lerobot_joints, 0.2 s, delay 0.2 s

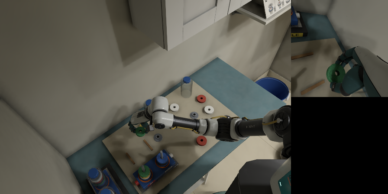R joints 20 23 95 20 -77 14, 542 -364 973, 3 10 -99, 98 -18 1, 43, tips 15 16 124, 24 73 125, 7 74 126, -10 41 61, -21 39 55. Torso joints 446. Base. Camera 372 165 1965, 12 -59 -80, -99 -5 -12
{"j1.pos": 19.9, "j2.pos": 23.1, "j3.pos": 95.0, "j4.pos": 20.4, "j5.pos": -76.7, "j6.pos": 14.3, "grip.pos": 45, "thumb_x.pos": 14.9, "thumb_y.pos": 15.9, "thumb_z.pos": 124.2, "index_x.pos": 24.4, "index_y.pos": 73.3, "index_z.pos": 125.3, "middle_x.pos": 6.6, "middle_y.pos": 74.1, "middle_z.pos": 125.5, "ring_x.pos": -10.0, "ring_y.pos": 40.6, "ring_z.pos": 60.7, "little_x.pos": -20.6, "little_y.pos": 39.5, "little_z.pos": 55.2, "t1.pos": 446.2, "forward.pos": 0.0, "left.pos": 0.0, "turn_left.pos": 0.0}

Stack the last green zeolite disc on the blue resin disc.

{"j1.pos": 11.6, "j2.pos": 24.9, "j3.pos": 118.6, "j4.pos": 24.4, "j5.pos": -89.9, "j6.pos": 18.8, "grip.pos": 29, "thumb_x.pos": 16.0, "thumb_y.pos": 30.2, "thumb_z.pos": 122.1, "index_x.pos": 23.5, "index_y.pos": 65.6, "index_z.pos": 124.0, "middle_x.pos": 6.4, "middle_y.pos": 66.6, "middle_z.pos": 123.8, "ring_x.pos": -10.0, "ring_y.pos": 41.7, "ring_z.pos": 56.8, "little_x.pos": -20.9, "little_y.pos": 39.9, "little_z.pos": 52.9, "t1.pos": 446.2, "forward.pos": -0.1, "left.pos": -0.1, "turn_left.pos": 0.0}
